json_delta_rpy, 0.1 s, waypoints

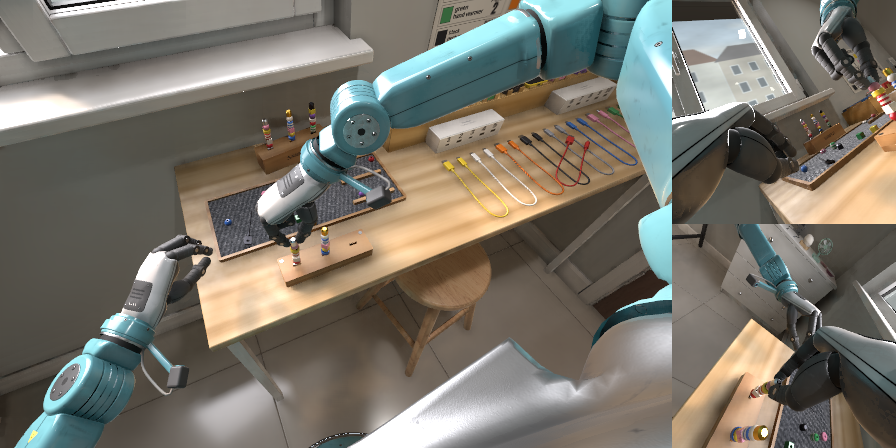R 451 -115 99, 1 0 -100, 24 97 0, 0, tips 14 35 124, 16 55 126, 7 45 63. L 519 22 55, 50 -64 -59, -54 30 -79, 2, tips 15 -38 124, 21 -55 125, 4 -56 125. Base. Camera 166 -36 523, 52 -29 -80, -49 -87 0

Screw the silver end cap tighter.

{"right": {"position": {"x": -2.7, "y": -0.8, "z": 0.0}, "rotation": {"roll": 0.1, "pitch": 0.4, "yaw": -12.9}, "thumb": {"thumb_x": 2.7, "thumb_y": 12.5, "thumb_z": -3.8}, "index": {"index_x": 2.5, "index_y": -12.1, "index_z": -4.2}, "middle": {"middle_x": 0.0, "middle_y": 0.0, "middle_z": 0.7}}, "left": {"position": {"x": 0.6, "y": -0.6, "z": 0.2}, "grip": 0.02, "thumb": {"thumb_x": -0.1, "thumb_y": -0.4, "thumb_z": 0.0}, "index": {"index_x": 0.0, "index_y": -0.2, "index_z": 0.1}, "middle": {"middle_x": 0.0, "middle_y": -0.3, "middle_z": -0.5}}, "base": {"forward": 0.0, "left": 0.6, "turn_left": 0.0}}
